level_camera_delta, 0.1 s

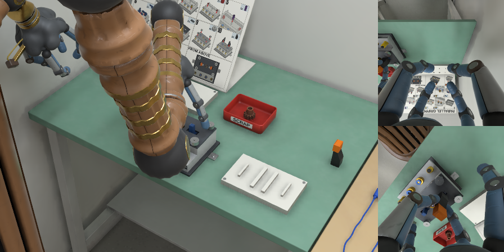R -50 995 1209, 0 100 0, 56 0 83, 17, tips 0 -17 178, 115 0 177, 0 20 178, -116 0 177. L -333 881 1279, 26 88 39, -94 33 -12, 50, tips 0 35 179, 35 0 179, 0 -35 179, -34 0 179. Base. Camera 1102, 0 66 75, 100 0 0

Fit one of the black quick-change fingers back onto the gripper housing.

R496499503500500500485t500523485i501500500m500466477r499500500 L500500500500500500499t500500499i500500500m500500500r500500500 B500500500
